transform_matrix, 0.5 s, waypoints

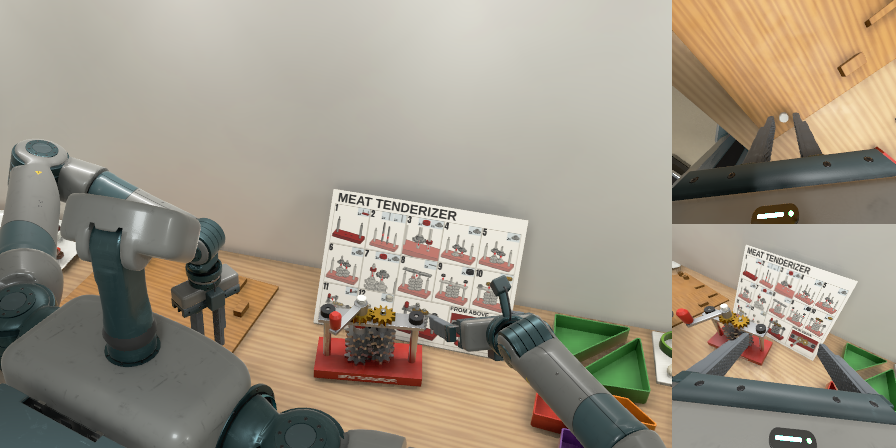R 608 -273 228, 65 53 -54, 63 -78 0, 128. L 463 221 49, 0 1 -100, 94 -34 0, 34. Base. Camera -460 -565 1169, 73 39 -57, 49 -87 2
right matrix: 0.423 0.630 0.652 0.608 0.343 -0.777 0.528 -0.273 0.839 0.000 -0.544 0.228; gripper: 0.128
left matrix: 0.340 0.940 -0.001 0.463 0.940 -0.340 0.005 0.221 0.004 -0.003 -1.000 0.049; gripper: 0.034
base: 0.000 0.000 0.000

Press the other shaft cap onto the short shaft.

left matrix: 0.340 0.941 -0.001 0.462 0.941 -0.340 -0.002 0.219 -0.002 0.000 -1.000 0.022
